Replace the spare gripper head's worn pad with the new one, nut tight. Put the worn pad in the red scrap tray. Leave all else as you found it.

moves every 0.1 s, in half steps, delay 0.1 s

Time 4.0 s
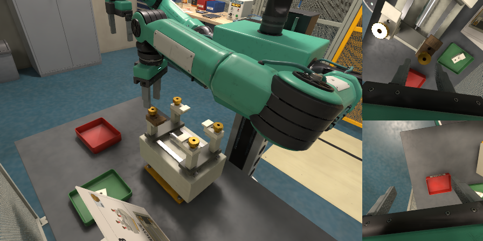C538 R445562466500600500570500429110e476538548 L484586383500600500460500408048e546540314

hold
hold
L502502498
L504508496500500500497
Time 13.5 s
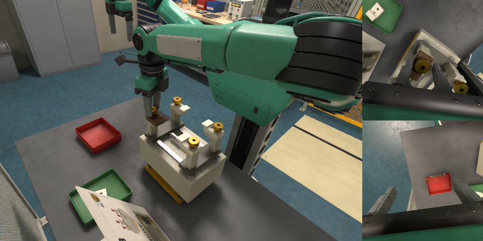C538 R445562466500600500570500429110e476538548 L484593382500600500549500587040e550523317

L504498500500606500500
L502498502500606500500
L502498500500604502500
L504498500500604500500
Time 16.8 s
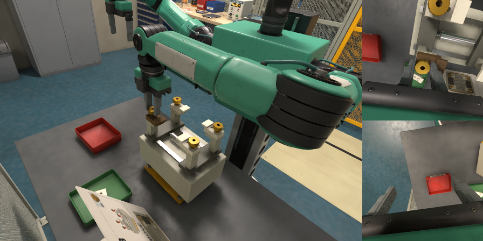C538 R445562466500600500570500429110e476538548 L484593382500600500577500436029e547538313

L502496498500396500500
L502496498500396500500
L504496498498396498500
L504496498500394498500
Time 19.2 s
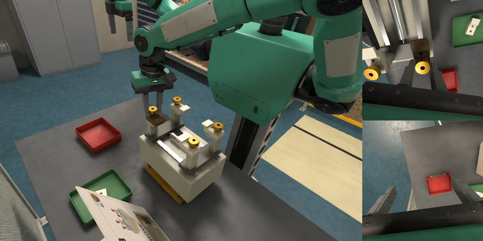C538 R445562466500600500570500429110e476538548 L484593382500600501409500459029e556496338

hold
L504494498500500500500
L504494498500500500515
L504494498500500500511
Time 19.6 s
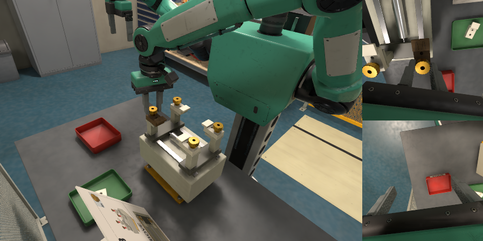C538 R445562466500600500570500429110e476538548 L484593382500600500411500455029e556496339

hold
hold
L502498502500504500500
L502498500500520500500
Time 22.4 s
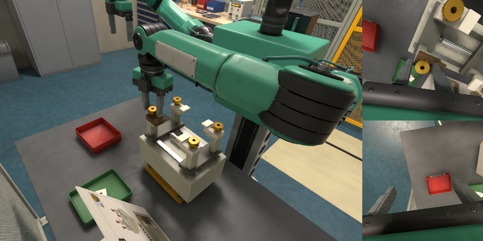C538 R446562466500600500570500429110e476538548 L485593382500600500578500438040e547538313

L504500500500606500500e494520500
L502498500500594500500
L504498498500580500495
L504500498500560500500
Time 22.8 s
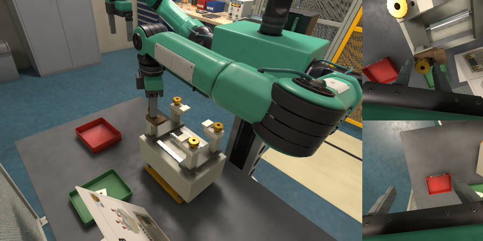C538 R445562466500600500570500429110e476538548 L484593382500600500514500401040e546542313

L504500500500542500500
L504498500500522500500
L504498500500508502500
hold
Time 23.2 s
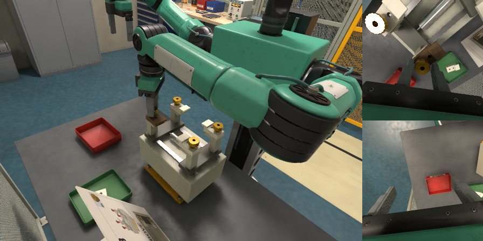C538 R445562466500600500570500429110e476538548 L485593382501600500480500402035e546544312

L502498500500500500465
L502498500
hold
hold
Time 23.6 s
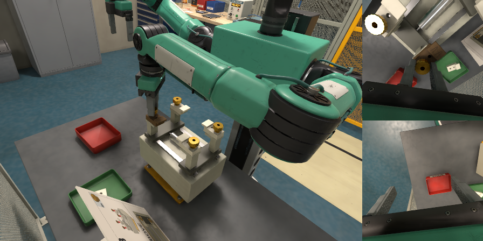C538 R446562466500600500570500429110e476538548 L485593382500600500480500402028e546544312

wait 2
L502498498500484500500
L502498498500468500500
L502498498500450500500
L502496500500434500500
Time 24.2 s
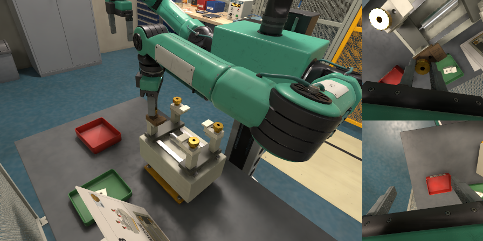C538 R446562466500600500570500429110e476538548 L485593382500600500495500400028e546544312

L502496498500418500500e502478504
L502496498500404500500
L502496498498398500500
L502496498498396500500
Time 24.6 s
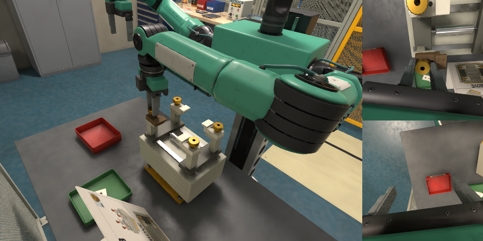C538 R446562466500600500570500429110e476538548 L485593382500600500555500417028e547540312

L502496496500396500500
L502496496500396500500e506468508
L502496496498396500500
L502496496498394500500
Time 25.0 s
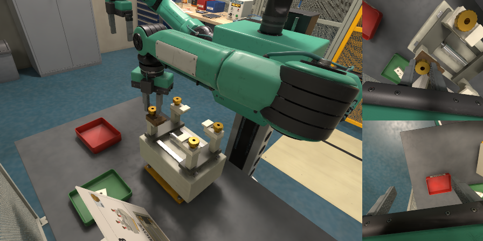C538 R445562466500600500570500429110e476538548 L484593382500600501598500478028e548535313

L504496496498396500500
L504496496500394500500
L504494496500396498500
L504494496500398498500
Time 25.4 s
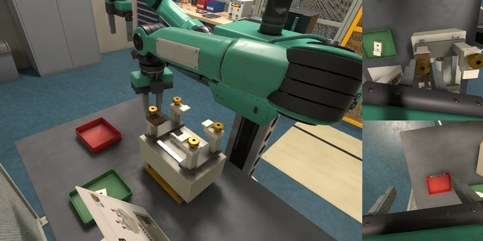C538 R445562466500600500570500429110e476538548 L484593382500600501586500552028e549529315

L504494496498396498500e505462518
L504494496498394498500
L506494498498396500500
L506494498498396500500
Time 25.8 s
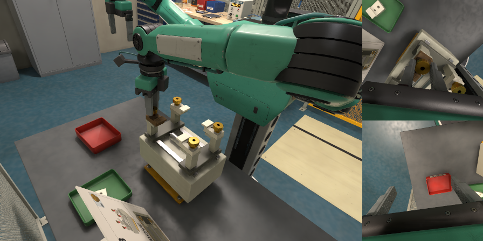C538 R445562466500600500570500429110e476538548 L484593382500600500526500597028e550522318

L506494498500396500500
L506494498500396500500e506458526
L506494498500394498500
L506494498500396498500
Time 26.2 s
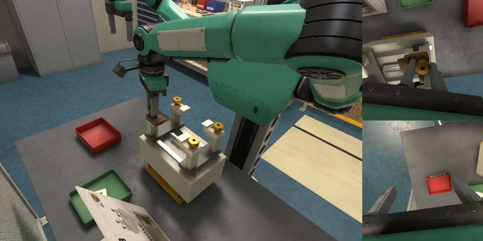C538 R445562466500600500570500429110e476538548 L484593382500600500452500588028e552515322

L506492498500396498500
L506492498500396500500
L506492498498398500500
L506492498498398498500
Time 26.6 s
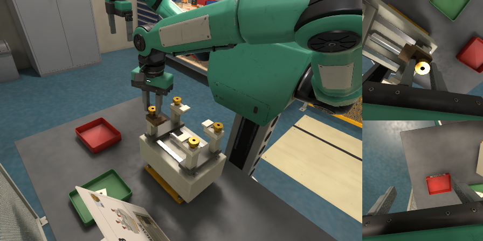C538 R445562466500600500570500429110e476538548 L484593382500600501405499530028e554506327

L504492498500408498500
L504492498498424500500
L504492498498442500500
L504492498500458500500
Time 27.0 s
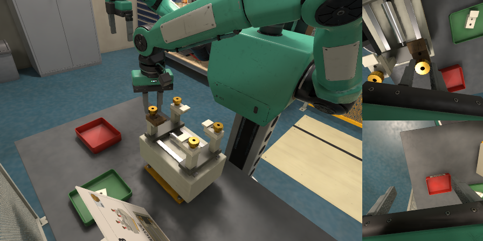C538 R445562466500600500570500429110e476538548 L484593382500600500405500469028e556499334

L504492498500476500500
hold
hold
L504492498500500500515
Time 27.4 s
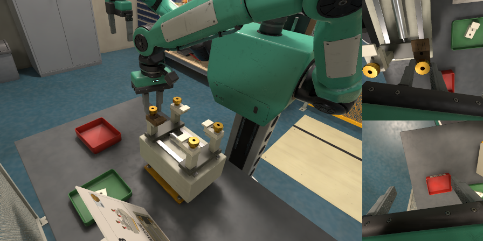C538 R445562466500600500570500429110e476538548 L485593382500600500410500456028e556497337

L504492498500500500512
hold
hold
L502500502500502500500
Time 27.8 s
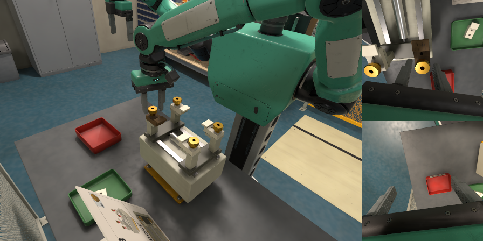C538 R446562466500600500570500429110e476538548 L485592382500600500410500456040e557497337

L502500502500518500500
L504498500500540500500
L504498500500562500500
L502498500500580500500
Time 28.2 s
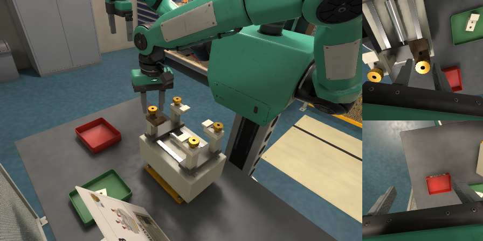C538 R445562466500600500570500429110e476538548 L485592382500600500403500475040e556498335

L502500500500596500500
L502500500500604500500
L502498498500606500500e490538471
L502498498500608502500
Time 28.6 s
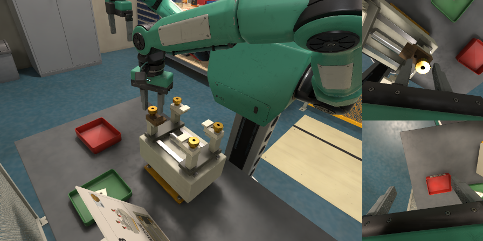C538 R445562466500600500570500429110e476538548 L484592382501600500411500545040e554507327

L504498500500608502500
L504500500500610500500
L502500500500608500500
L502500500500608500500
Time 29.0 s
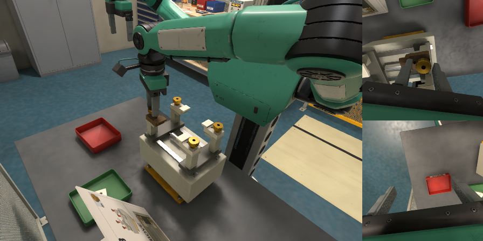C538 R446562466500600500570500429110e476538548 L484592382500600500471500596040e552515321

L504498500500608500500
L504500500500608500500e491534485
L504500500500610500500
L504498502502608500500
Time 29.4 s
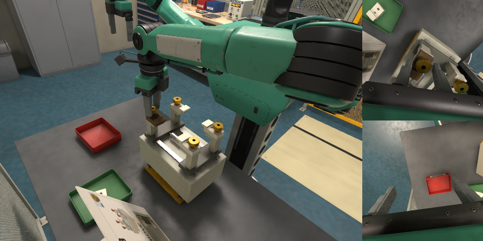C538 R445562466500600500570500429110e476538548 L484592382500600500550500587040e550523317

L502500500502608500500
L502498500500608500500
L502496500500608502500e492524496
L502498500500608502500
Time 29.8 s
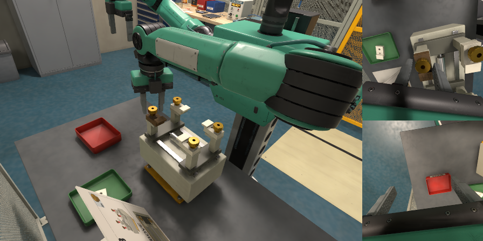C538 R445562466500600500570500429110e476538548 L484592382500600500597500524040e549531315

R504498500 L504498500500608500500
L504500500500610500500
L502498500500610500500
L502500500500608500500
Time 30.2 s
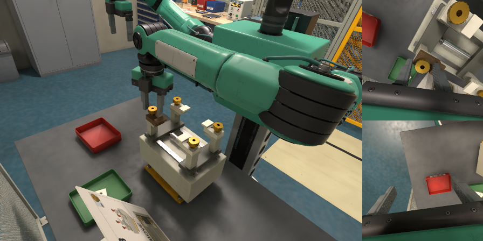C538 R445562466500600500570500429110e476538548 L484592382500600500584500446040e547537313

L504500500500610500500e494520500
L504498500500606500500
L504498500500594500500
L502498500500578500495
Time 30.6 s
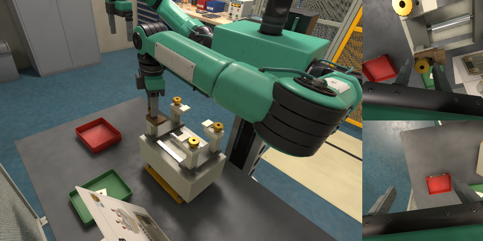C538 R446562466500600500570500429110e476538548 L484592382500600500521500402040e547541312

L502498500500560500500
L502498500500542500500
L504500498500522500500
hold
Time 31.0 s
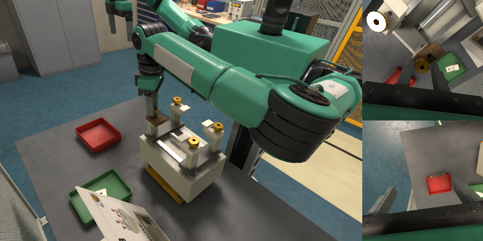C538 R445562466500600500570500429110e476538548 L484592382501600500481501402035e546544312

hold
L502498500500500502465
hold
hold
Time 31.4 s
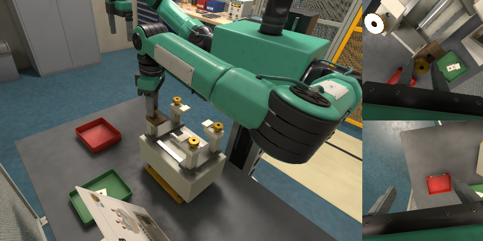C538 R446562466500600500570500429110e476538548 L484593382500600501479501402029e546545312

hold
hold
hold
L502498496498484500500
L502498496498468500500
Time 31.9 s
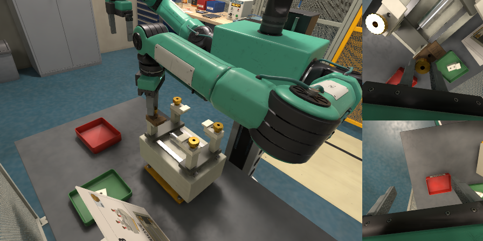C538 R446562466500600500570500429110e476538548 L484593382500600501480501402029e546545312

L502498496498450500500
L502498496498434500500
L502498496498416500500
L502498496498402500500e504474504
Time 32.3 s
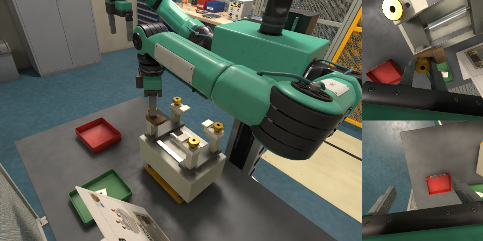C538 R446562466500600500570500429110e476538548 L484593382500600500521500402029e546543312

L502498496498396500500
L502498498498396500500
L502498496498396500500
L502498498498396500500
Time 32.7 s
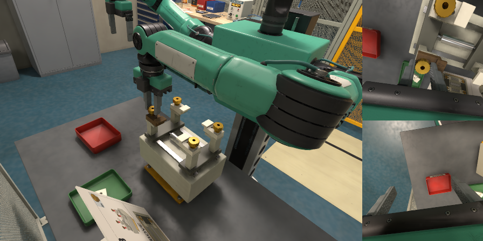C538 R446562466500600500570500429110e476538548 L484592382500600501582500443029e547538313

L502498498498396500500e506468508
L502498498500396500500
L502498498500396500500
L504496498498394500500
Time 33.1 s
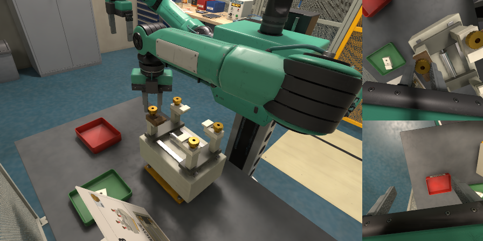C538 R446562466500600500570500429110e476538548 L484592382500600501599500516029e548533314

L504496498498396500500
L504496498500396498500
L504496498500396500500e505464516
L504494498500394500500
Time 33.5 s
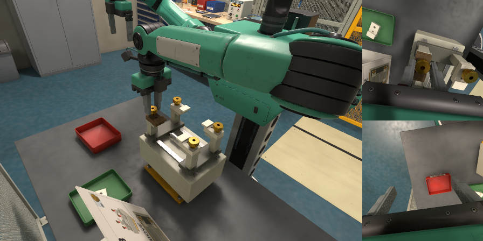C538 R445562466500600500570500429110e476538548 L484592382500600500561500579029e549527316

L504494498500394500500
L504494498500396500500
L504494498500396498500
L506494500500396498500e506458526
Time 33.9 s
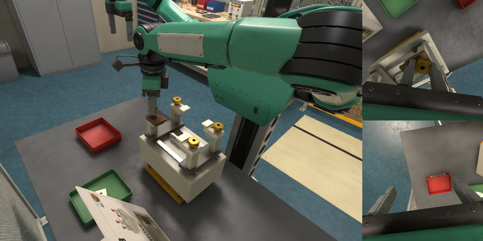C538 R445562466500600500570500429110e476538548 L484592382500600500488500599029e551520319

L506492500500394500500
L504492498498394500500
L504492498498396500500
L504492498498396500500
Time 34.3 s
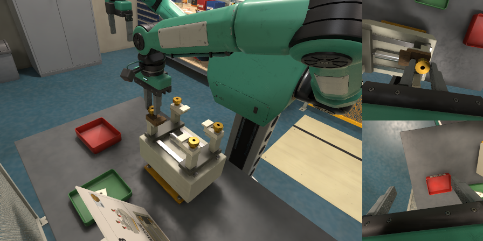C538 R445562466500600500570500429110e476538548 L484592382500600500423500563029e553511324

L504492498498396500500
L504492498500396500500
L504492496500408500500
L504490496498424498500
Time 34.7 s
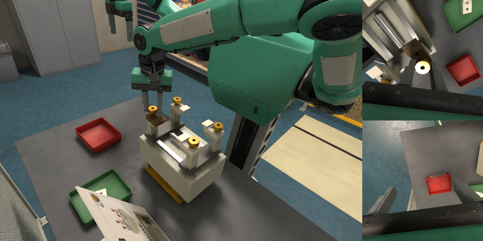C538 R445562466500600500570500429110e476538548 L484592382500600501400500494029e555503330

L502490496498442498500
L502490496498458500500
L502492496500476500500
hold
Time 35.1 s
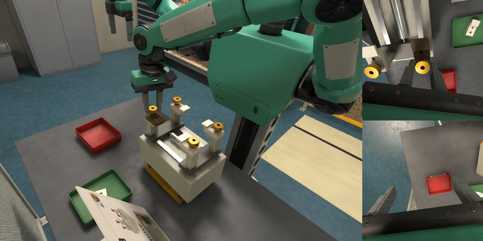C538 R445562466500600500570500429110e476538548 L484592382500600501410500457029e556498336

hold
L502492496498500500515
L502492496498500500511
hold
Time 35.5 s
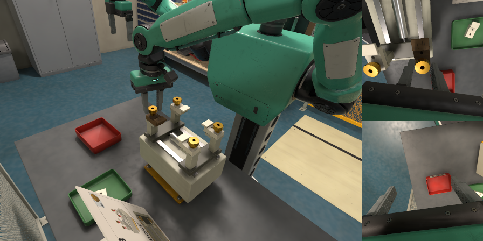C538 R445562466500600500570500429110e476538548 L484592382500600500410500456042e556498336

hold
L504498502500502500500
L504498502500518500500
L504500500500540500500
